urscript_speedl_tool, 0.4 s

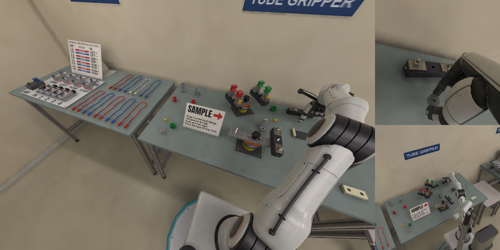R 755 592 571, 0 100 0, 81 0 58, 13, tips 21 41 176, 22 86 178, 9 64 89, -15 61 80, -31 59 72. Base. Camera 643, 0 76 65, 100 0 0

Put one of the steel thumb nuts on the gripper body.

speedl(in_tool([0.003, -0.162, -0.111, 0.00, 0.00, -0.78]), a=5)
rq_move(255)
set_thumb([0.000, 0.000, 0.000])
set_index([0.000, 0.000, 0.000])
set_middle([0.000, 0.000, 0.000])
set_ring([0.000, 0.000, 0.000])
set_little([0.000, 0.000, 0.000])
set_base([0.000, 0.000, 0.000])
